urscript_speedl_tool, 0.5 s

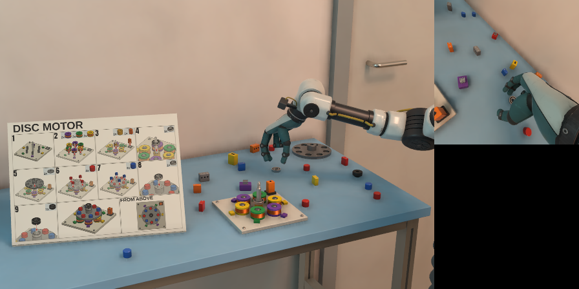R 168 719 1814, -5 97 -23, -71 13 69, 42, tips 15 18 124, 24 75 125, 7 75 125, -10 40 66, -21 40 59. Base. Camera 781, 0 35 94, 100 1 0

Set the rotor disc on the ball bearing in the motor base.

speedl(in_tool([-0.209, 0.066, -0.053, -0.16, -0.07, 0.50]), a=5)
rq_move(144)
set_thumb([0.000, 0.000, 0.000])
set_index([0.000, 0.000, 0.000])
set_middle([0.000, 0.000, 0.000])
set_ring([0.000, 0.000, 0.000])
set_little([0.000, 0.000, 0.000])
set_base([0.000, 0.000, 0.000])
